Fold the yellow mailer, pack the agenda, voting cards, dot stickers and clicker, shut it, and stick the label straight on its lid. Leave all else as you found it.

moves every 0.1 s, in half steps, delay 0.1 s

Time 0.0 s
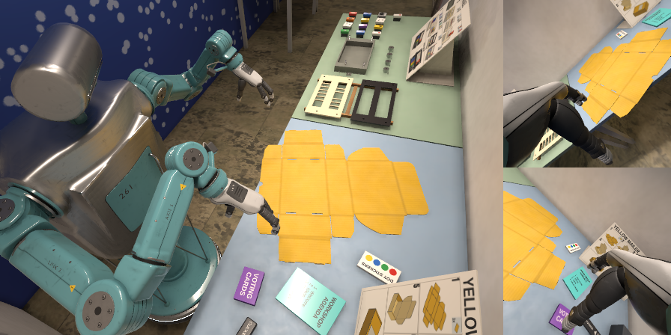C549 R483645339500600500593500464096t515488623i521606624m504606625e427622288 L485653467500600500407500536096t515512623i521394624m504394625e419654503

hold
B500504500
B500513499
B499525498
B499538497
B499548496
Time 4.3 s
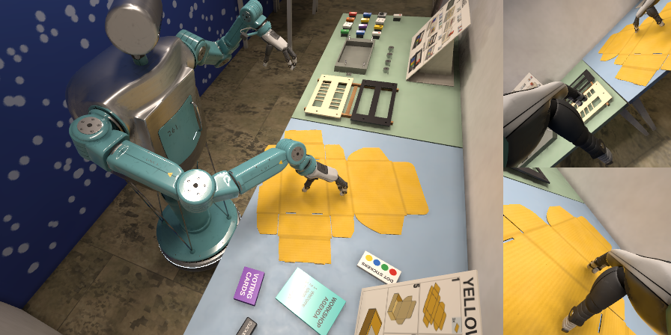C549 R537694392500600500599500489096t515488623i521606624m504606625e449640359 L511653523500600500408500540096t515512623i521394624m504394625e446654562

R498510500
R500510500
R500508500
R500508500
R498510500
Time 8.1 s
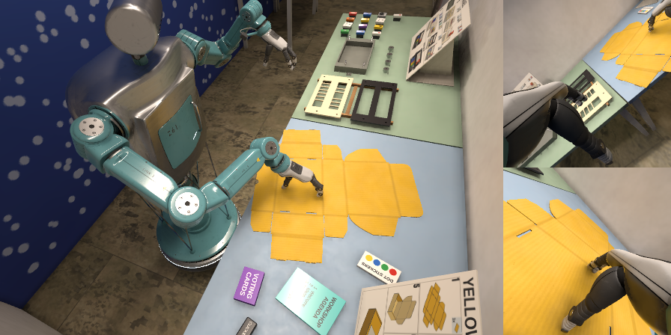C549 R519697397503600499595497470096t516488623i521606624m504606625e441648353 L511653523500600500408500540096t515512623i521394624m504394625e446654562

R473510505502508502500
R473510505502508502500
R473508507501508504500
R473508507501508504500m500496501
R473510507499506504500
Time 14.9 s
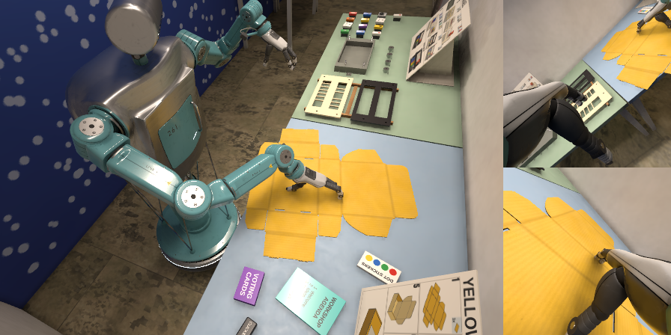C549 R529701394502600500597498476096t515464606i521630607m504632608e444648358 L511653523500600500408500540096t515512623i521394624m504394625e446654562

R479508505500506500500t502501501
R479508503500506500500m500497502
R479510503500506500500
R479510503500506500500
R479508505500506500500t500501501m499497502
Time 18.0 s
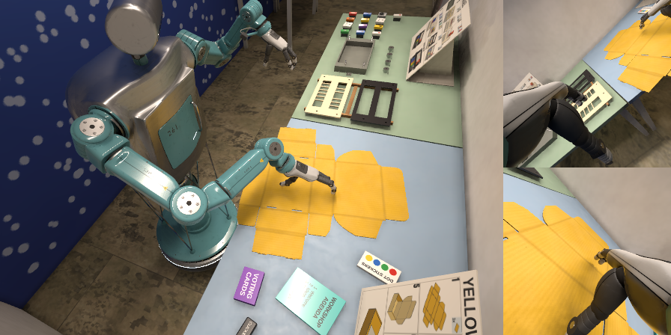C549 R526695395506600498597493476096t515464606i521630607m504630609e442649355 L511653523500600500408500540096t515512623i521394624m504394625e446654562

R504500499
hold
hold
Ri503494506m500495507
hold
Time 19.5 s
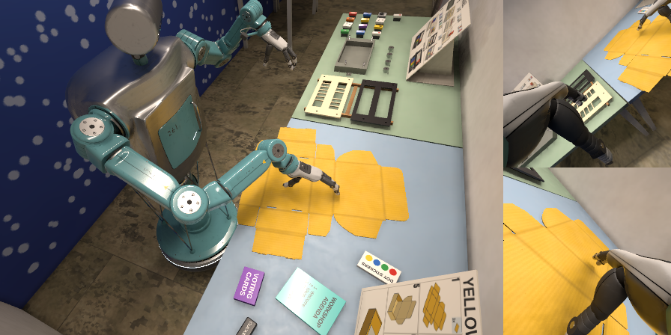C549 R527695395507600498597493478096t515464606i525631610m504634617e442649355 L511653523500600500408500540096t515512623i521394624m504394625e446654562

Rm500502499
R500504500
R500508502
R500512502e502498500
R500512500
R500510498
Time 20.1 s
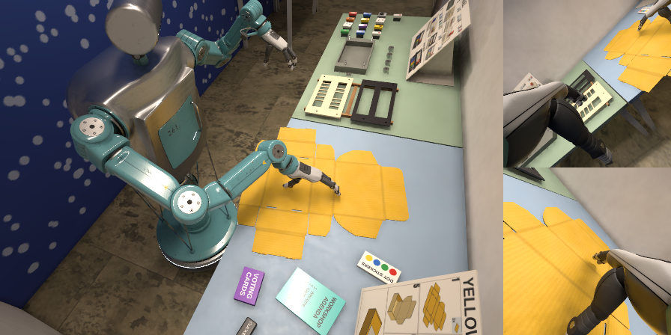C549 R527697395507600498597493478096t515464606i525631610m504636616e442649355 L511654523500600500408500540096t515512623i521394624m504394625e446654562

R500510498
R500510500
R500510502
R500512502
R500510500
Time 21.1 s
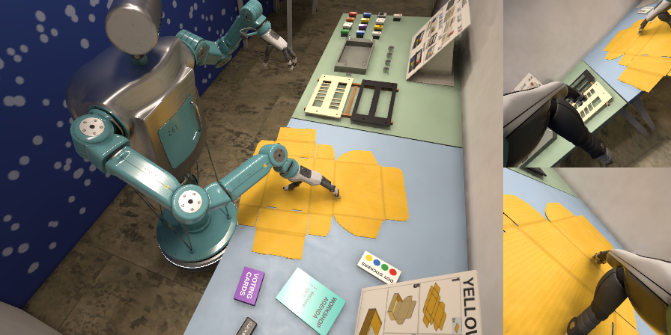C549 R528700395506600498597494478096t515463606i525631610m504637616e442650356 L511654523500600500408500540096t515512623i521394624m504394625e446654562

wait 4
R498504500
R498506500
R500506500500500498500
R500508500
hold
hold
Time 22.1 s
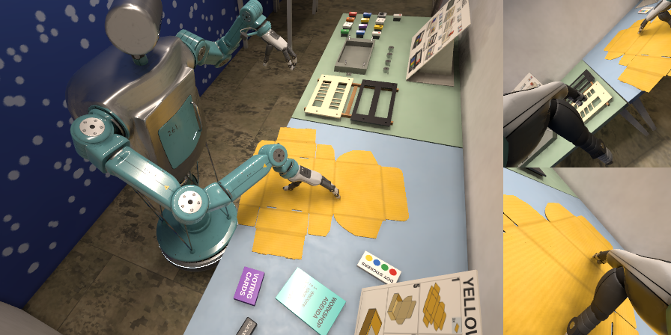C549 R527701395506600499597494478096t515463606i525631610m504637616e442650356 L511653523500600500408500540096t515512623i521394624m504394625e446654562

R496508499498502498500
R494510501
R490510503500504498500
R486510502500504498500
R483510504499506496500m500499501
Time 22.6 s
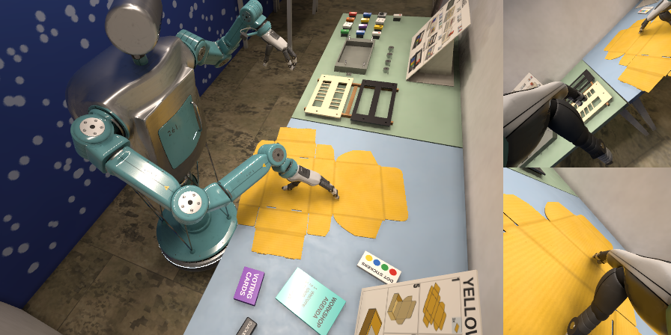C549 R526701395506600499597494476096t515463606i525631610m504637615e442650356 L511654523500600500408500540096t515512623i521394624m504394625e446654562

R481510504498506498500m500498501
R481510504500506498500
R484510502498506498500
R483510504498506498500m500498501
R481512504m500498502
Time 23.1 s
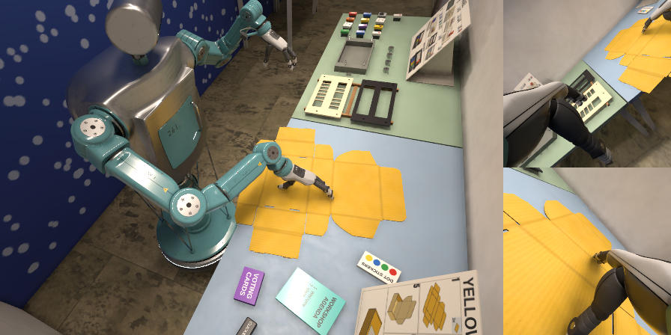C549 R522701396506600498596494471096t514463606i525631610m504637615e440652355 L511653523500600500408500540096t515512623i521394624m504394625e446654562

R481510504499504496500
R482512502498506498500
R483512504498506498500m499497502
R483512504498506498500
R481512504500506498500m499500500
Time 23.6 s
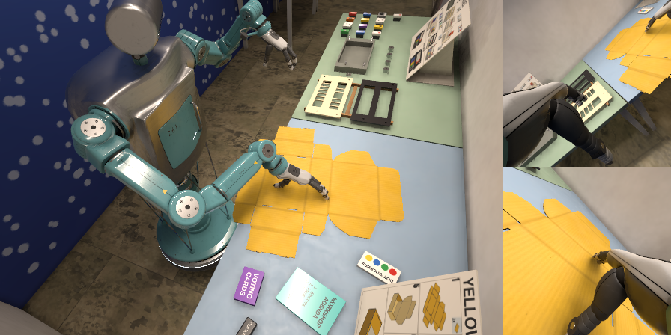C549 R518701397506600498594494467096t514463606i525631610m504636616e439654355 L511653523500600500408500540096t515512623i521394624m504394625e446654562

R481512504500506498500m500500499
R481512504498506498500
R481510504498506498500m500498500
R481510504498506498500m500498501
R483512504499506496500m500498502
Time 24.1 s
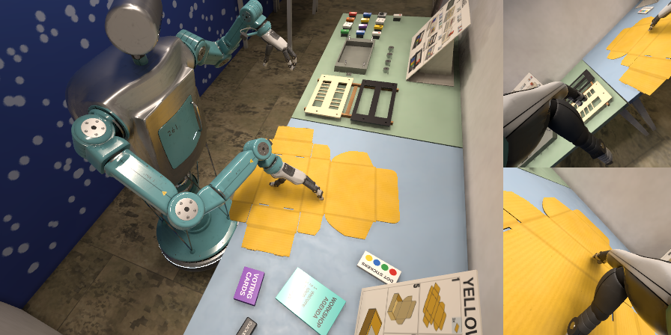C549 R514701398505600498593494463096t515463606i525631610m504637615e438655355 L511654523500600500408500540096t515512623i521394624m504394625e446654562

R486512502m500498503
R488510502498504498500
Rm500497503
hold
Rm500495503
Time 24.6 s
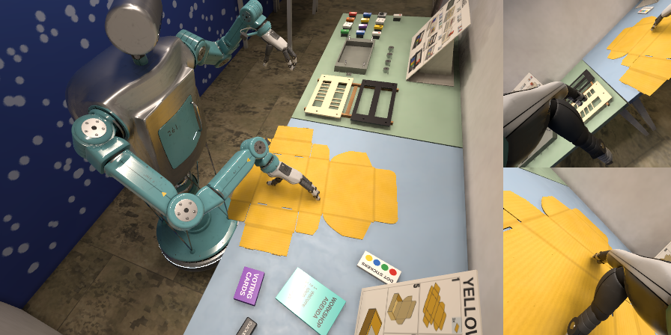C549 R513701398506600498592494460096t515463606i525631610m505636616e437656355 L511653523500600500408500540096t515512623i521394624m504394625e446654562

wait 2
Lt517491502i501493497m500497500
Lt548461497i502480490m500484497
Lt559431479i504471482m500471491
Lt538411459i505469476m500462482
Lt500420455m500470481
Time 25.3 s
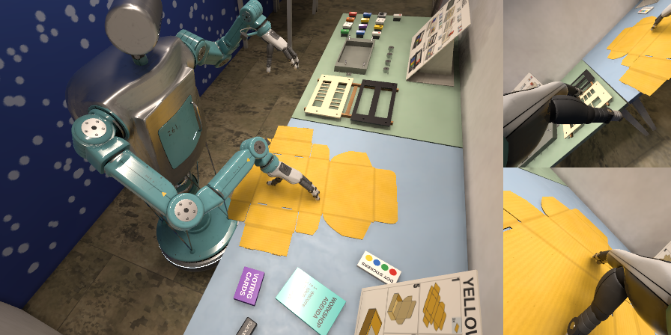C549 R513701398506600498592494460096t515463606i525631610m505636616e437656355 L511653523500600500408500540078t571465615i524372612m504371620e446654562

Lt482449469
Lt481476486m500493493
Lt489490495i500497496
Lt493496499i500497496
hold
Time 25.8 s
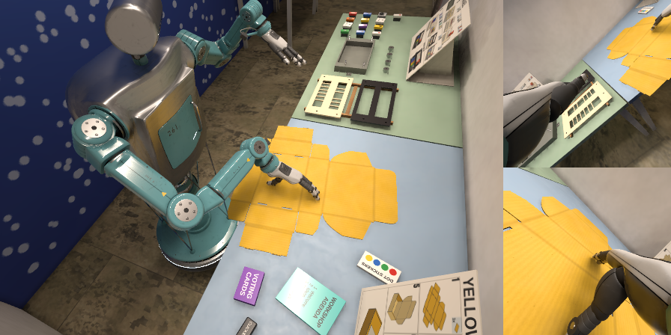C549 R513701398506600498592494460096t515463606i525631610m505636616e437656355 L511653523500600500408500540030t559398575i526360601m504346602e446654562

Lt496498500
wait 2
L494508499498506498500
R496510499 L484518498498514498500t501501500
L474526497497522496500
L468532496495528493500t501500500
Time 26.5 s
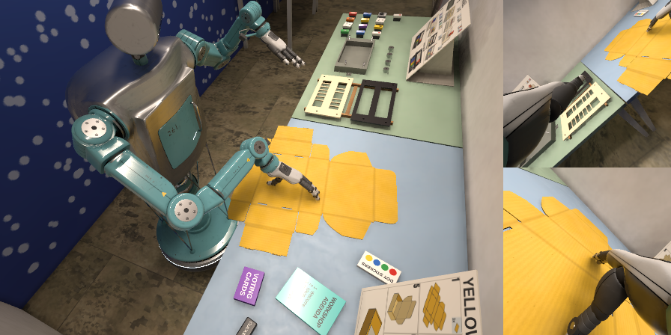C549 R513701398506600498592494460096t515463606i525631610m505636617e437656355 L510655523501600500410501544028t555396574i526360601m504346602e444657561

L466534498493530493500
R498510500 L466536498495530493500
L466536498495532493500
L464536497495532493500
L464538499493532495500
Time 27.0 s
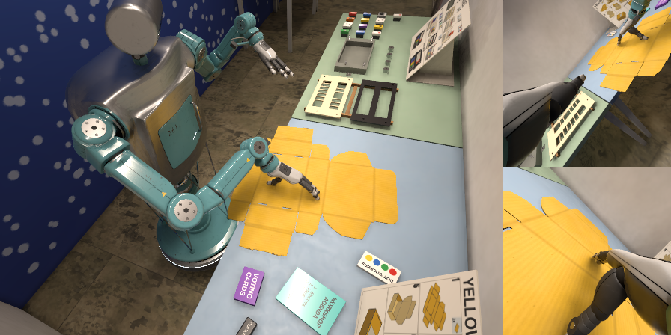C549 R512701398506600498592494460096t515463606i525631610m505636617e437656355 L500665522507599493428510568028t556396574i526360601m504346602e429668552

L464540497495530495500
L465542492495530495500
L464546483495532495500
L465554471492532497500
L465560459492530497500
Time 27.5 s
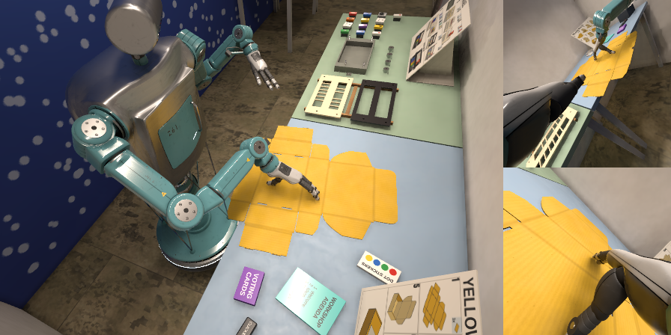C549 R512701398506600498592494460096t515463606i525631610m505636617e437656355 L491675519509599485448517584028t556396574i526360601m504346602e420672546

L464564453492530497500
L464566451492532499500
L462566449492532499500e474514463
L462566449492530499500
L462564447492530497500e472500482
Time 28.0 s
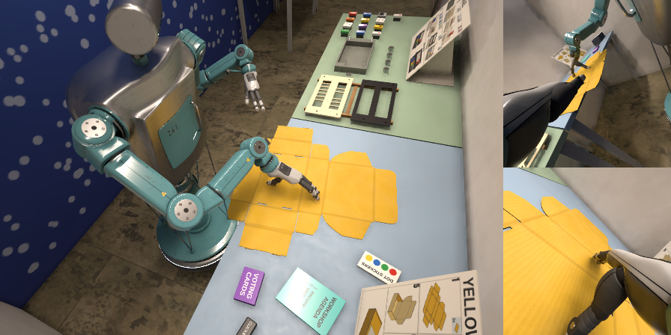C549 R512701398506600498592494460096t515463606i525631610m505636617e437656355 L480693506505597475477525594028t556396574i526360601m504346602e409677535

L465564445492528497500e474490499
L465562441494522499500e475488505
L468560437496514499500e478490501
L470554434498508500500e478490499
L473550430e482492496
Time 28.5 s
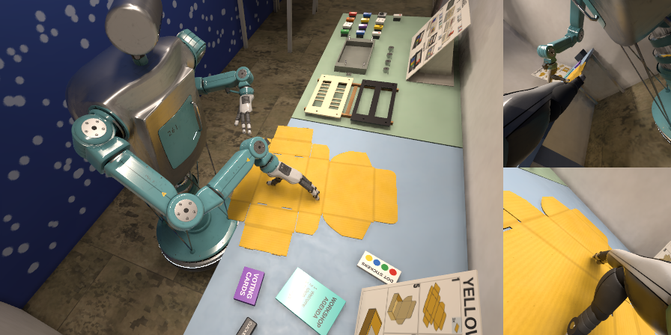C549 R512701398506600498592494460096t515463606i525631610m505636617e437656355 L472708492502595470496530595028t556396574i526360601m504346602e404675535

L479544425500498500500e490496499
L490538422500496500500
L504528418500494500500e512516483
L517520415498492500500e522520483
L519512432498492500500
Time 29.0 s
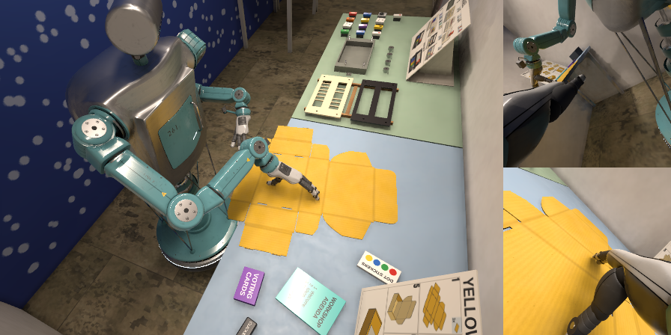C549 R512701398506600498592494460096t515463606i525631610m505636617e437656355 L468720469502595470494530595028t556396574i526360601m504346602e404677531

L516506452498492500500e516514486
L509502475
hold
hold
hold
L500496500
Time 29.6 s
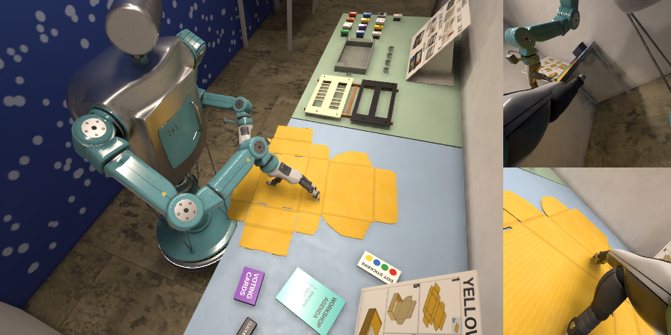C549 R512701398506600498592494460096t515463606i525631610m505636617e437656355 L470721460503595469490531595028t556396574i526360601m504346602e407679529

L500492498
L502484496
L503480494
L502478496m500502502
L500476498m500503502
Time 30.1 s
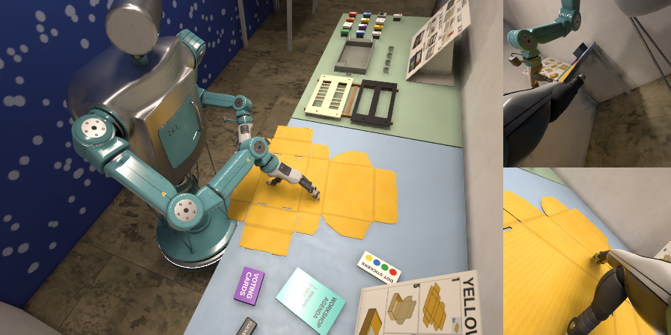C549 R512701398506600498592494460096t515463606i525631610m505636617e437656355 L471719460503595469490531595028t556396574i526360601m504347603e407679529

L498474498502500500500
L498474500m500498498
L500474500m500496495
L502474500500500500500m500495494
L502474500502500500500m499496495
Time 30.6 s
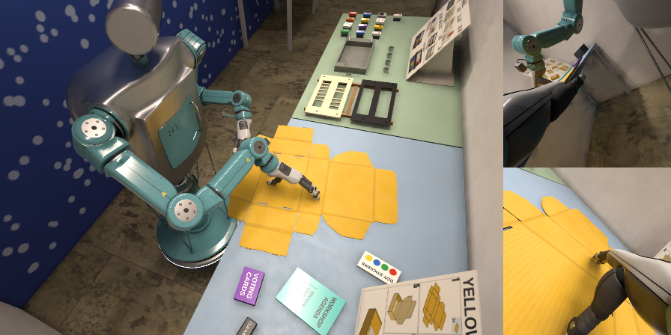C549 R513701398506600498591494460096t516463606i525631610m504636617e437656355 L470712460503596471490530595026t556396574i526360601m506350606e408678531

L504472499m498495494
L508474497m497494493
L510474497500498500500
L512474498502498500500
L512474498m496495494e521510495
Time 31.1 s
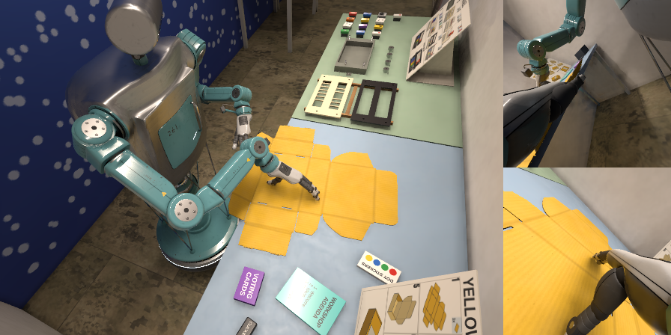C549 R513701398506600498591494460096t516463606i525631610m504636617e437656355 L471706460503596473490527596028t556396574i526360601m506347602e411679532

L515474496
L517476496500500502500
L517478496m497497496
L517480496500498500500
L519480494500498500500
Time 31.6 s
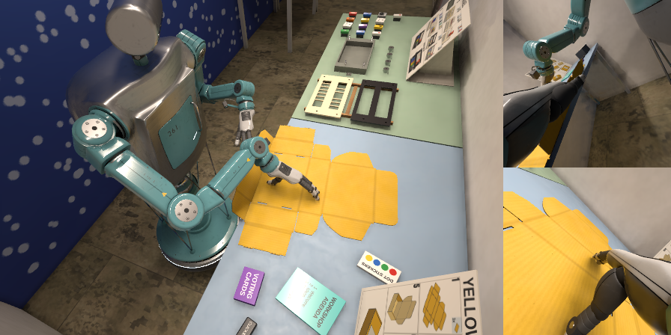C549 R513701398506600498591494460096t516463606i525631610m504636617e437656355 L475700459502597475491525596028t556396574i526360601m504345601e417681531

L521480493500498500500
L523484493500500500500m497497495
L523486495500500500500
L523490495500498500500e526506485
L525492493
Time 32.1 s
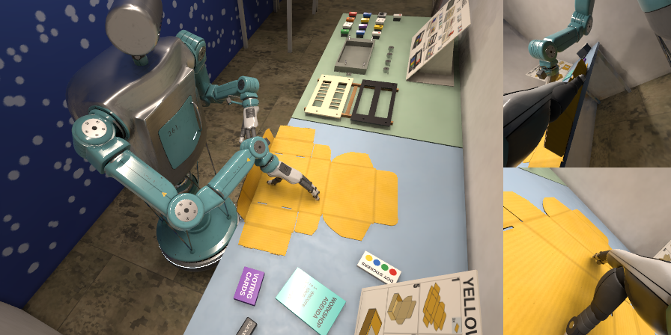C549 R513701398506600498591494460096t516463606i525631610m504636617e437656355 L480696458503597477491523597027t556396574i526359601m505348603e426683530

L525494491500498502500m496495494
L525496493502498502500m495495494
L523500495m495495494
L517500496
Lm494496495
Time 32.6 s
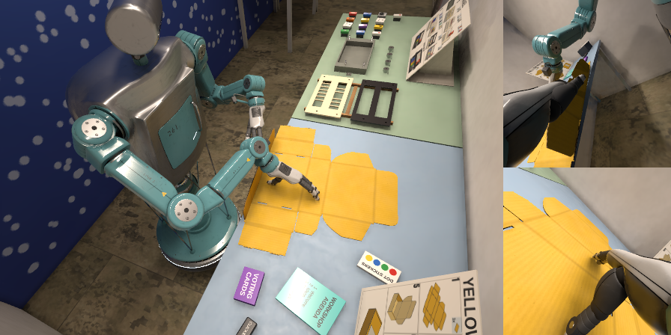C549 R513701398506600498591494460096t517463606i525631610m504636617e437656355 L485695456502598478491522597028t556396574i526359601m506346600e434685527

hold
L504502501m494498497
Lm494498497
hold
Lm494498498
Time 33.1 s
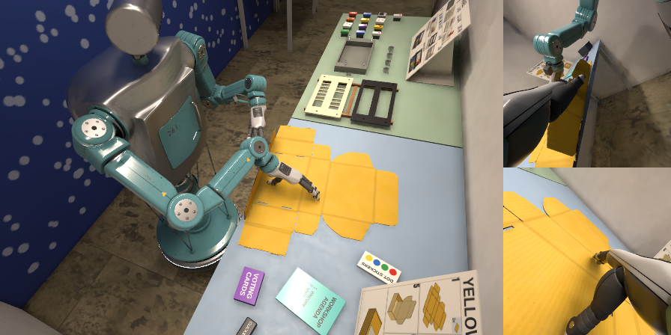C549 R513701398506600498591494460096t517463606i525631610m504636617e437656355 L486695456502598478491522597029t556396574i526359601m505344598e434685527

Lm494499499
hold
Lm494501502
L503502504500500500500m494502502
L501502506500502500500m494502502
L495504509m495501501
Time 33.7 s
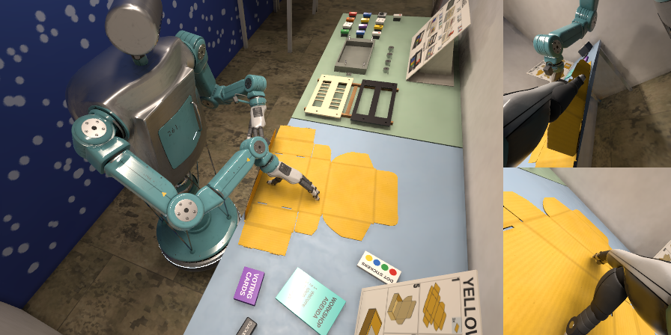C549 R513701398506600498591494460096t517463606i525631610m504636617e437656355 L486695456503597478492522597029t556396574i526359601m504345600e434684527

L487508510500500502500m496502502
L481510510498498502500m496502503
L479512509498498502500m497502503
L479512507498498502500
L481512508m498504504
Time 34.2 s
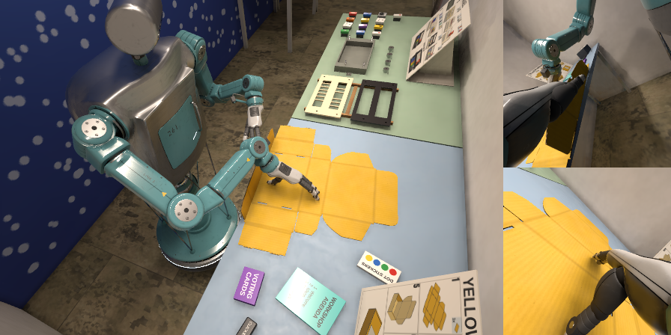C549 R513701398506600498591494460096t517463606i525631610m504636617e437656355 L482696458502597476494524597029t556396574i526359601m502346601e429683530

L483512506m499505505
L488510502m499503503
Lm500500499
L500500500498500500500m500498498
Lm500497497
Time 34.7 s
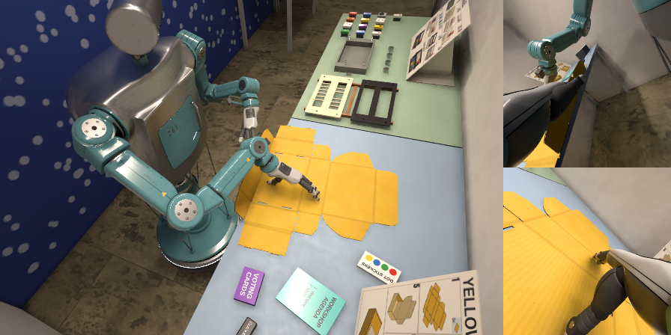C549 R513701398506600498591494460096t517463606i525631610m504636617e437656355 L478698460502597475493525597026t556396574i526359601m502351607e423682531

L500500500m500496495
Lm500497496e497502494
Lm500496495
Lm500496496
Lm500497496
